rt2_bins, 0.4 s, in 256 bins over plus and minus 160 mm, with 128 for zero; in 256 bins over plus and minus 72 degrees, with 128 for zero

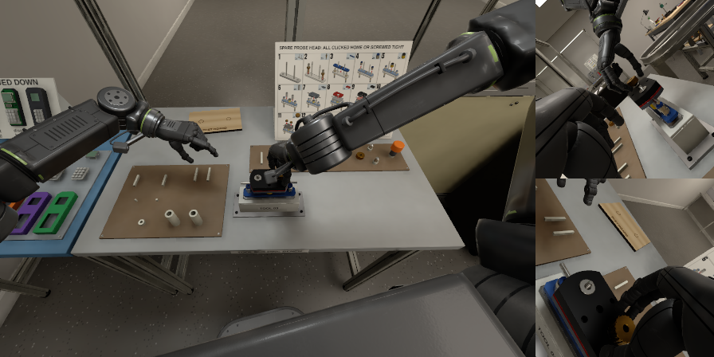R 417 -115 137, -2 -1 -100, 98 18 -2, 34, tips 13 16 104, 20 62 105, 5 62 105, -8 35 53, -18 33 49. L 518 61 133, -15 -40 -90, 32 84 -43, 46, tips 12 1 103, 13 -79 103, 5 -36 62, -8 -33 55, -18 -32 50. Base. Head -13 53. Camera 126 -17 535, 58 -13 -80, -23 -97 0

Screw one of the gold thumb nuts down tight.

0 129 127 128 128 128 200 147 128 128 128 128 128 128 128 128 128 128 128 129 128 127 129 128 128 128 128 128 128 111 128 128 128 128 128 128 128 128 128 128 128 128 128 128 128 128 128 128 128 128
